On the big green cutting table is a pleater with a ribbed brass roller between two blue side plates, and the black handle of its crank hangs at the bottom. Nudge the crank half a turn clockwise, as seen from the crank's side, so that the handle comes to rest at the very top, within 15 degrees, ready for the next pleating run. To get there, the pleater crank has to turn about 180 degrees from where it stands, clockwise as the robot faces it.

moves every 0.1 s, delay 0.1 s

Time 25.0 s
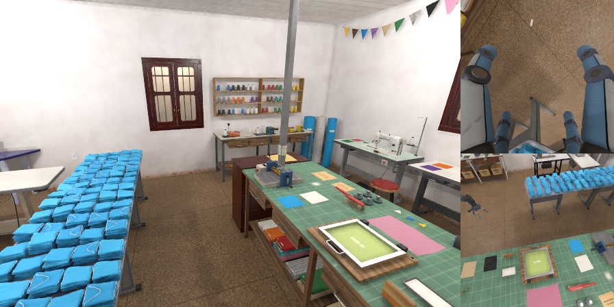C519 R561671300500600500405500470150t500414647i586500647m500586647r414500647e540629240 E482519

hold
E492510
E471535
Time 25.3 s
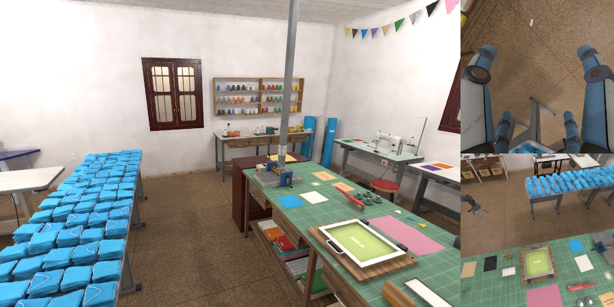C520 R561671300500600500405500470150t500414647i586500647m500586647r414500647e540629240 E482519

E445567
E424593
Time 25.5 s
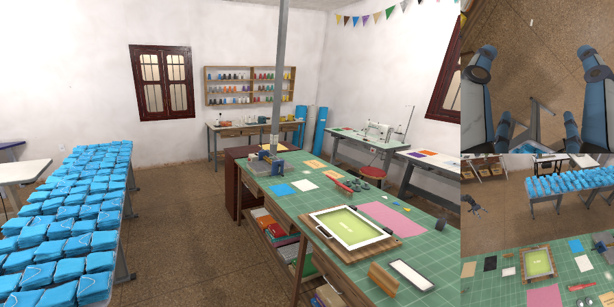C522 R559670303500600500406500467150t500414647i586500647m500586647r414500647e539628242 E480521

E416603
E425591
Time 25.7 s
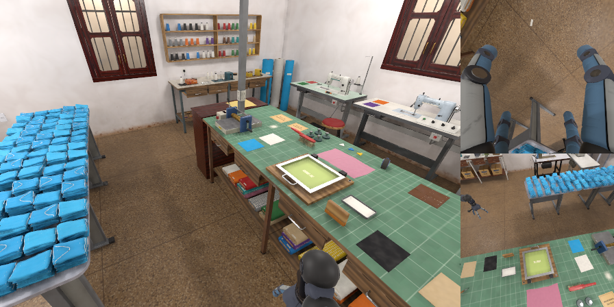C536 R543665313500600500414500449150t500414647i586500647m500586647r414500647e536623250 E469535

E449562
hold
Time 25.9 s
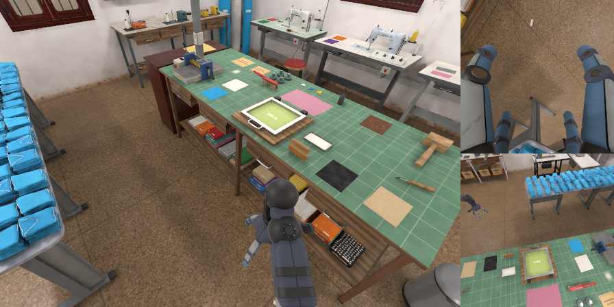C548 R529661320500600500424500435150t500414647i586500647m500586647r414500647e532619257 E459547

hold
hold
